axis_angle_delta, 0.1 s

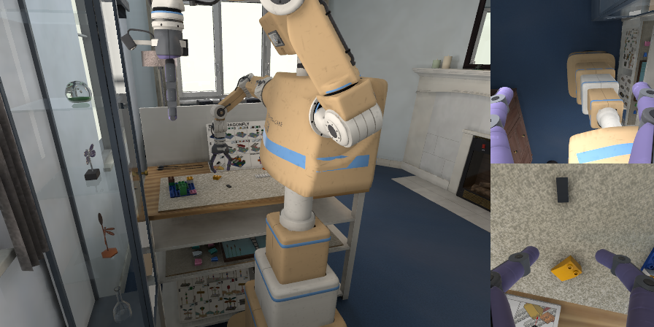R 189 -570 88, 1 -1 -100, 96 27 1, 61, tips 0 -45 147, 0 33 147. L 397 182 545, 4 0 -100, 0 -100 0, 126, tips 0 75 146, 0 -74 147. Base. Camera 390 796 641, -22 -91 -35, -97 24 -1

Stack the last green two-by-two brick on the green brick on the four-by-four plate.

right position: -5.4 -2.6 -0.5; rotation: 0.12 0.04 0.99 3.4; gripper: 5.1; thumb: 0.0 0.9 0.0; index: 0.0 -0.3 0.0
left position: 0.0 0.0 0.0; rotation: 0.51 -0.84 -0.15 0.1
base: 0.0 0.0 0.0
